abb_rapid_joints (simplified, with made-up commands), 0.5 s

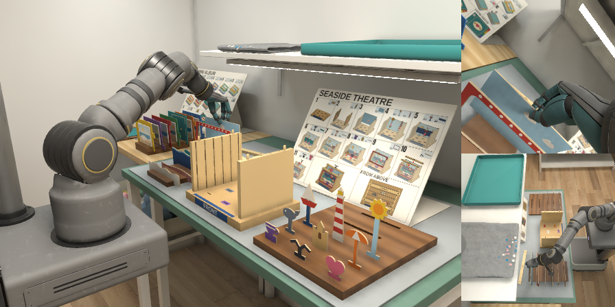R joints -18 60 49 53 -83 59 70, 604 354 160, 14 0 -99, 99 1 14, 0, tips 13 35 104, 17 46 105, 3 46 105. Torso joints 520. Base. Camera -119 -738 445, 55 79 -29, 82 -58 -2
MoveAbsJ [-17.9,59.9,48.8,52.8,-83.2,59.3,69.6], v10, fine, tool0;
g_MoveTo 0.0;
Set_thumb [12.6,35.0,103.6];
Set_index [17.4,46.0,105.3];
Set_middle [2.7,46.3,105.0];
Set_torso [519.9];
Set_base [0.0,0.0,0.0];

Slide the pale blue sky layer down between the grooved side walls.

MoveAbsJ [-16.9,58.4,49.3,53.8,-82.4,59.8,68.9], v20, fine, tool0;
g_MoveTo 0.4;
Set_thumb [12.6,44.8,100.0];
Set_index [17.0,39.7,102.9];
Set_middle [3.1,42.6,103.2];
Set_base [0.2,0.0,0.0];
